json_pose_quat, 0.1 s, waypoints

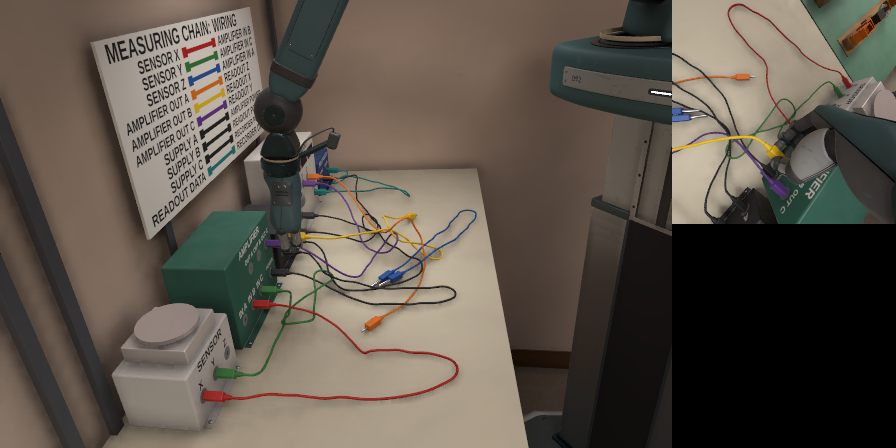R 511 -294 152, -24 -56 -80, 46 66 -60, 8, tips 16 39 122, 23 62 124, 6 62 124. Base. Camera 751 503 567, -34 -83 -44, -91 41 -9
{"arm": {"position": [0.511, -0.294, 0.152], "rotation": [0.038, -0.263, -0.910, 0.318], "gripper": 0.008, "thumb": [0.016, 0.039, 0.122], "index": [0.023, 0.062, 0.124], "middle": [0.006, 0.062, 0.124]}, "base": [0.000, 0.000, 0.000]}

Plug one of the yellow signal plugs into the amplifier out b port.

{"arm": {"position": [0.539, -0.304, 0.118], "rotation": [0.034, -0.251, -0.914, 0.318], "gripper": 0.000, "thumb": [0.017, 0.066, 0.108], "index": [0.021, 0.047, 0.119], "middle": [0.005, 0.046, 0.117]}, "base": [0.000, 0.000, -0.001]}
